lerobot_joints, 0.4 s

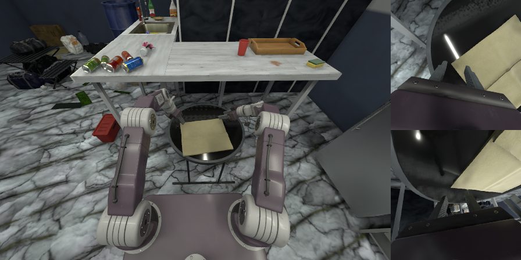R joints 18 62 61 60 49 79, 673 -204 600, 53 51 -68, -70 71 0, 49. L joints -4 55 60 18 49 -48, 629 91 602, 28 -25 -93, -67 -75 0, 52. Torso joints 317. Camera 20 -2 1225, 64 -1 -77, -2 -100 0
{"right_j1.pos": 17.7, "right_j2.pos": 62.2, "right_j3.pos": 60.9, "right_j4.pos": 59.9, "right_j5.pos": 48.7, "right_j6.pos": 79.3, "right_grip.pos": 45, "left_j1.pos": -3.7, "left_j2.pos": 55.0, "left_j3.pos": 59.8, "left_j4.pos": 17.6, "left_j5.pos": 48.9, "left_j6.pos": -47.8, "left_grip.pos": 47, "t1.pos": 317.2}

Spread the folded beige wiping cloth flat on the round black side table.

{"right_j1.pos": 17.1, "right_j2.pos": 67.7, "right_j3.pos": 55.1, "right_j4.pos": 59.7, "right_j5.pos": 48.5, "right_j6.pos": 79.9, "right_grip.pos": 45, "left_j1.pos": -3.5, "left_j2.pos": 60.3, "left_j3.pos": 54.8, "left_j4.pos": 17.7, "left_j5.pos": 48.8, "left_j6.pos": -48.2, "left_grip.pos": 47, "t1.pos": 317.1}
